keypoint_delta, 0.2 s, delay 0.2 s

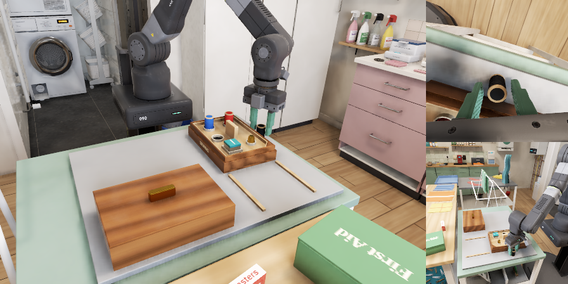R 148 392 809, 0 100 0, 78 0 -63, 40. Base. Camera 435, 1 48 88, 100 -2 0

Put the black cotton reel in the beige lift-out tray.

R499502500520500486486499514 B500500500
